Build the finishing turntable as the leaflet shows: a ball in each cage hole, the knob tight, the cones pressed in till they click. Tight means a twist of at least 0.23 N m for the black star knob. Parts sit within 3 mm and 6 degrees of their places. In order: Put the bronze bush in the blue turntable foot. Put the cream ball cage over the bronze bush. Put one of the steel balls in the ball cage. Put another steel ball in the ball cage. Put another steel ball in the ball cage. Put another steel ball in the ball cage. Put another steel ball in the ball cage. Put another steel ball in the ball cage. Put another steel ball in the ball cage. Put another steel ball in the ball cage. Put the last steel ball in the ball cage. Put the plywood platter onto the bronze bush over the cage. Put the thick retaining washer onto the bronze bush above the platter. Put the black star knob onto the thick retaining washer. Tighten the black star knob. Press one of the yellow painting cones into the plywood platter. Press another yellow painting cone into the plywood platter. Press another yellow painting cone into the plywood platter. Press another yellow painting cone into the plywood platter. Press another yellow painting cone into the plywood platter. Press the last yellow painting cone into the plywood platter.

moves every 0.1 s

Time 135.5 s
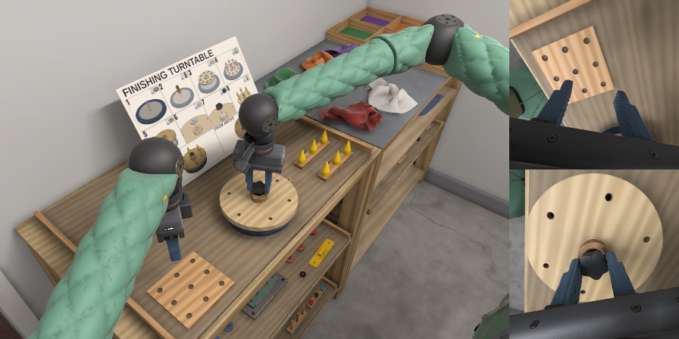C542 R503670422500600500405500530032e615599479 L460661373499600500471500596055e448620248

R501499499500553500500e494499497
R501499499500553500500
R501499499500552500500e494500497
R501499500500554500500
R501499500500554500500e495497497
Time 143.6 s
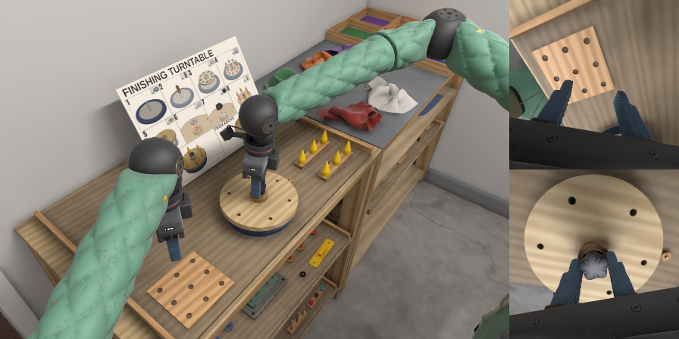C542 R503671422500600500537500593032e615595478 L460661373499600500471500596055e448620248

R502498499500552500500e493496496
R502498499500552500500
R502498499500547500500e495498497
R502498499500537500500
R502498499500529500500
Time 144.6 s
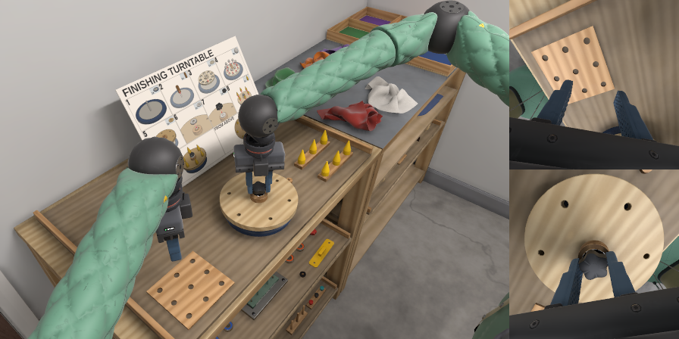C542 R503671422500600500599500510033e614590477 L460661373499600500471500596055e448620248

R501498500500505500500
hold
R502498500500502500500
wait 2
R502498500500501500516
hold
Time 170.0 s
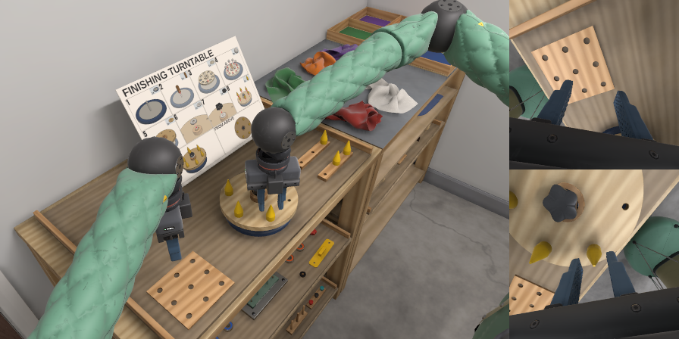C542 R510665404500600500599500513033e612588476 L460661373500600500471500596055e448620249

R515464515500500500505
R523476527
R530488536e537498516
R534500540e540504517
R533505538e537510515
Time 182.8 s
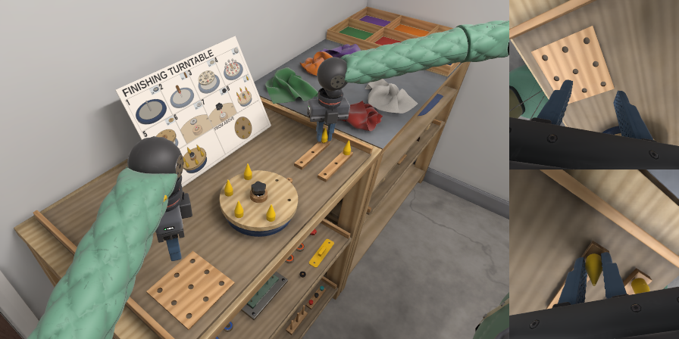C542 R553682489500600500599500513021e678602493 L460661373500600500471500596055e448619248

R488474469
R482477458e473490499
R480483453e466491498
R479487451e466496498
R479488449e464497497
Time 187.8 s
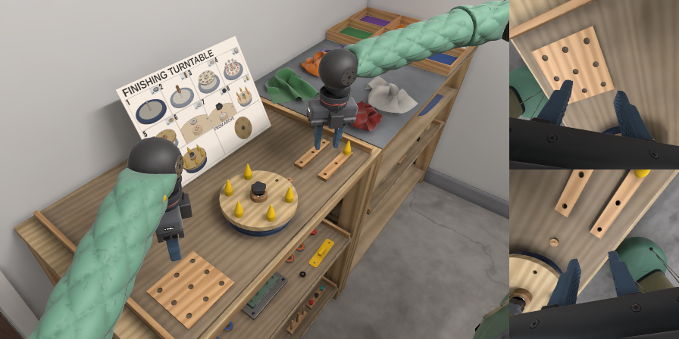C542 R548659452500600500599500513038e666590491 L460661373500600500471500596055e448619248

R533509537e537511503
R533509538e537512502
R532510537e533510500
R530512534
R525516529
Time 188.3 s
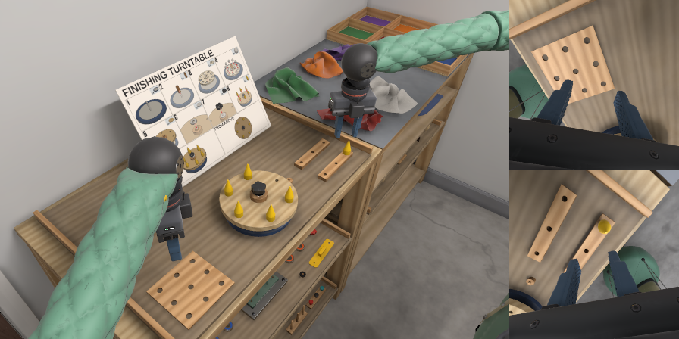C542 R565665472500600500599500513038e688595492 L460661373500600500471500596055e448620248

R520520523
R512517513
R504510504
R501504500
hold
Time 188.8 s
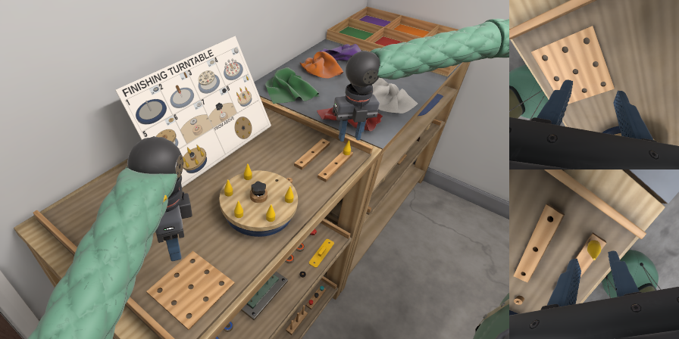C542 R568672476500600500599500513038e693599491 L460661373500600500471500596055e448619248

hold
hold
hold
R501509500
R501520500e493509502
R501524500e492510502
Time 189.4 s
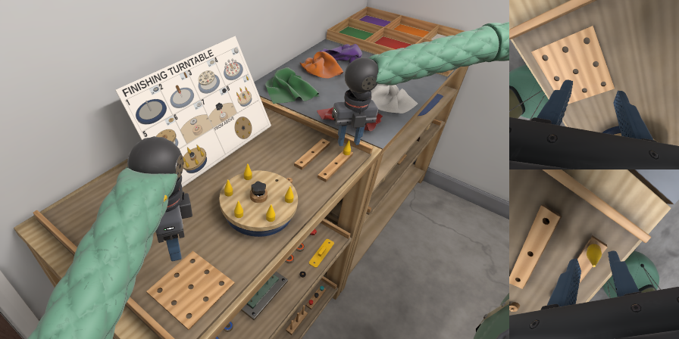C542 R568678476500600500599500513038e693601492 L460661373500600500471500596055e448619248

R501522500e494512502
R502516500e493509501
R501509500e493505501
R501504499e493504501
Re495503501
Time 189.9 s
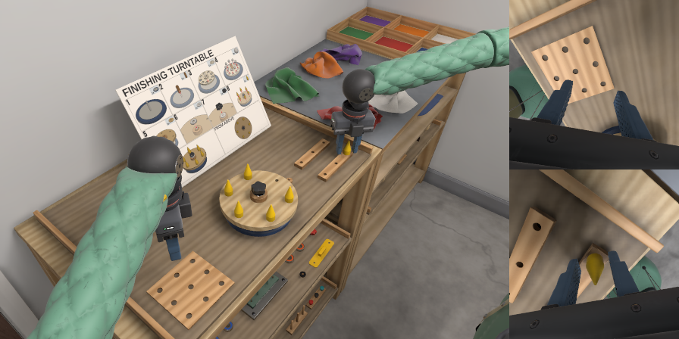C542 R568685476500600500599500513038e692604492 L460661373500600500471500596055e448619248

hold
R502499500500500500463
hold
hold
hold
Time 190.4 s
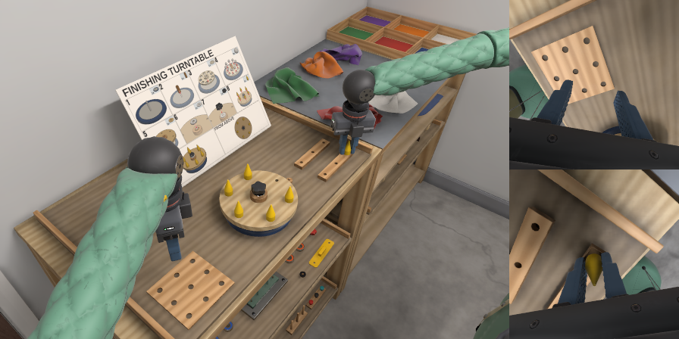C542 R569685477500600500599500513021e692604492 L460661373500600500471500596055e448619248

R501497500
R501491500
R499483498
R490477491
R479474483
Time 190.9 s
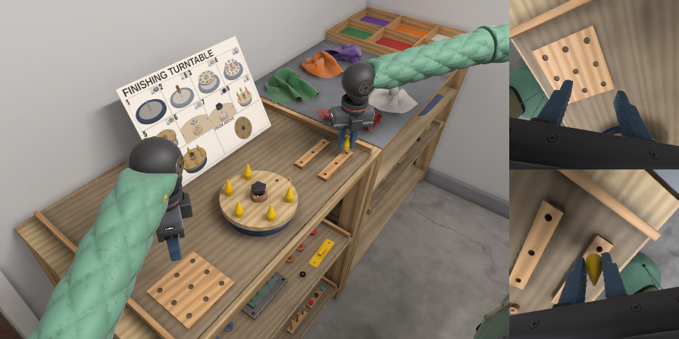C542 R565678474500600500599500513021e690602492 L460661373500600500471500596055e448619248

R470478477e461489502
R465483473
R463486471
R463488472
R464488472e452497497
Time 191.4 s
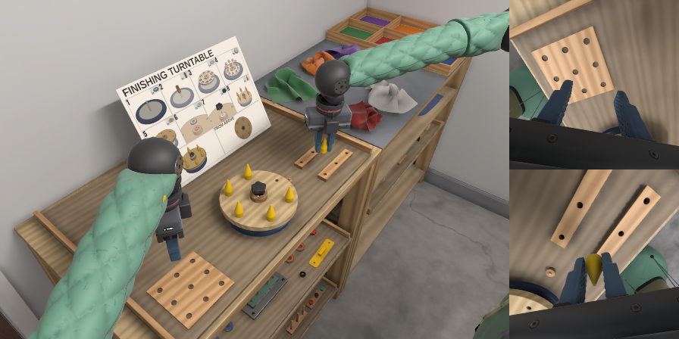C542 R545670459501600500599499513021e669597492 L460661373500600500471500596055e448619248

R464488471e451494495
R464488472e452494493
R463489472
R463490471
R464492471
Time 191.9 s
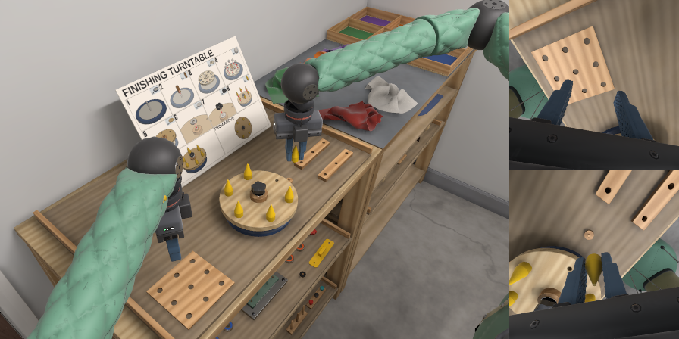C542 R526665445501600500599499513021e644593488 L460661373500600500471500596055e448619248

R467500475e456502488
R474507480
R486509488
R497508496
hold
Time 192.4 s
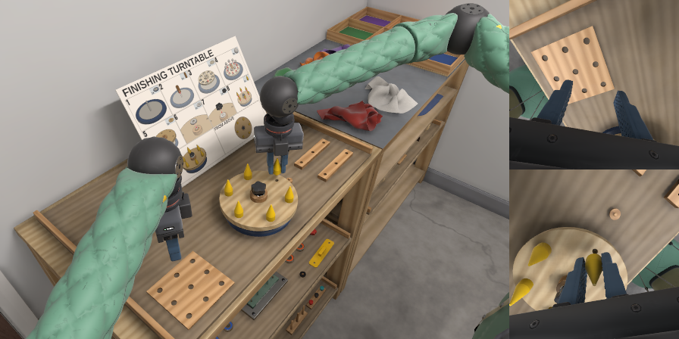C542 R514668437500600500599500513021e631595485 L460661373500600500471500596055e448619249

R503500500
hold
hold
hold
hold
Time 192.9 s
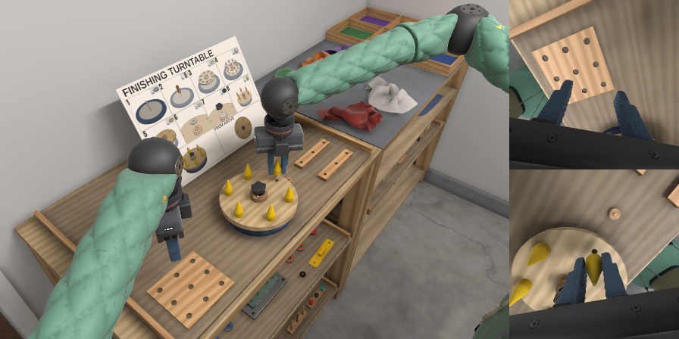C542 R515669437500600500599500513021e630595485 L460661373500600500471500596055e448619248

R501506500
R501512500
R501512500
R501508500
R502507499
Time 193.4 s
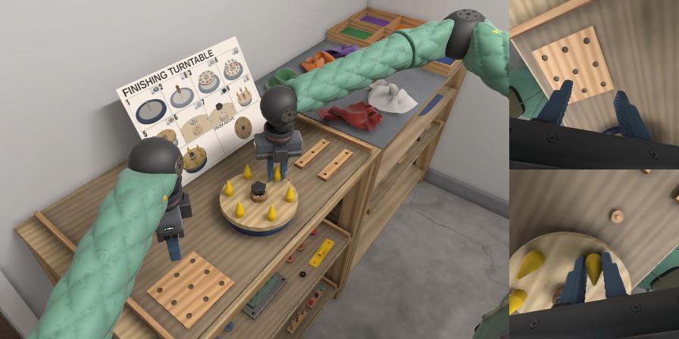C542 R514674437500600500599500513021e630598485 L460661373500600500471500596055e448619248

R502507499
R501504500
hold
hold
hold
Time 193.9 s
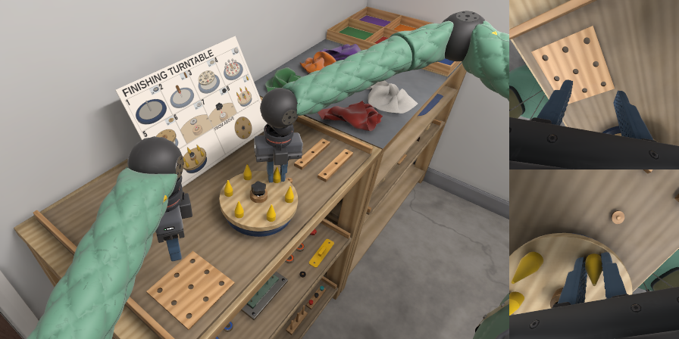C542 R514676437500600500599500513021e630599485 L460661373500600500471500596055e448619248

R502500499
R502499499500500500514
R501499499500500500512
hold
hold
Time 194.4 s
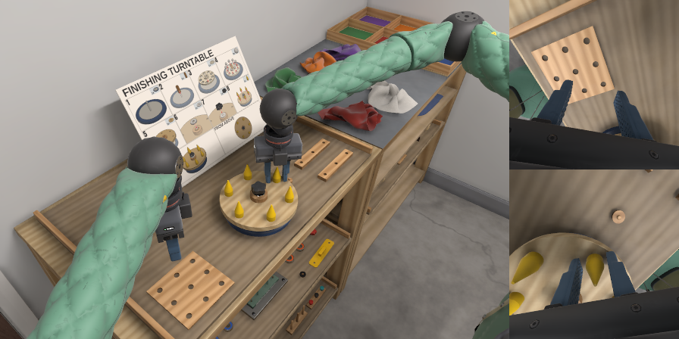C542 R514676437500600500599500513033e630599485 L460661373500600500471500596055e448619248

R502497500
R502490500
R502481500e497491498
R501472500
R502467500
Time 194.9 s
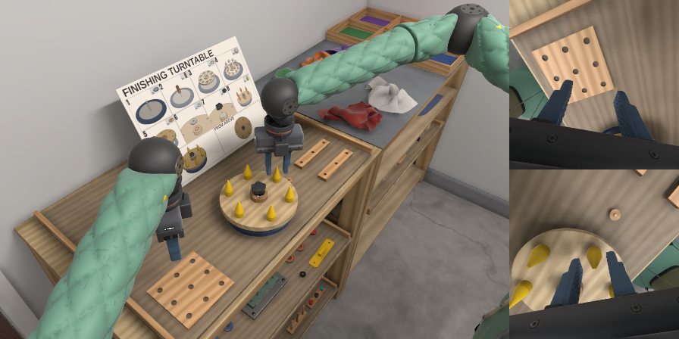C542 R514667437500600500599500513033e630595485 L460661373500600500471500596055e448619248

R510463504
R519460510500500500537
R530464516e528486506
R537470519e534488507
R540473522e539492508
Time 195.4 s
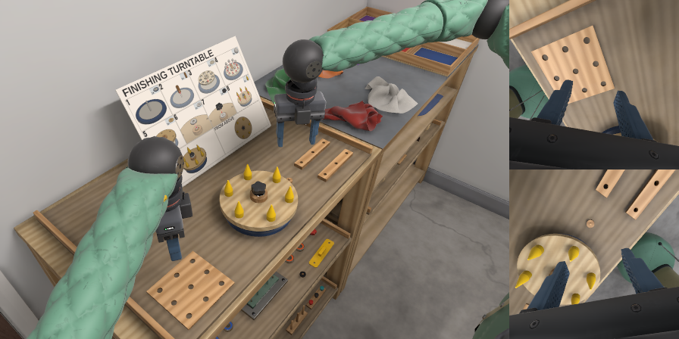C542 R528649444500600500599500513070e645586487 L460661373500600500471500596055e448619248

R540478521e539495507
R533490517
R522501511
R511504506
R504501502
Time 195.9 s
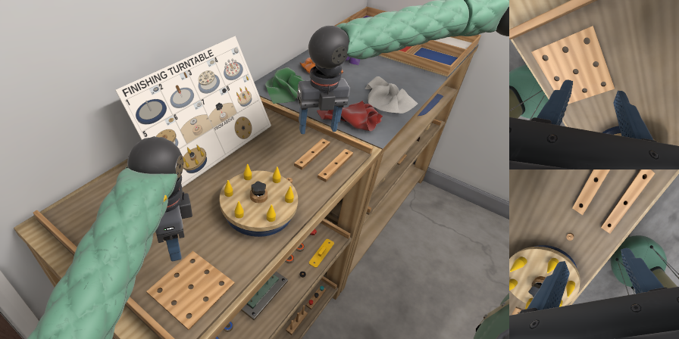C542 R540647451500600500599500513070e660585490 L460661373500600500471500596055e448619248

hold
hold
hold
hold
hold
R502499499
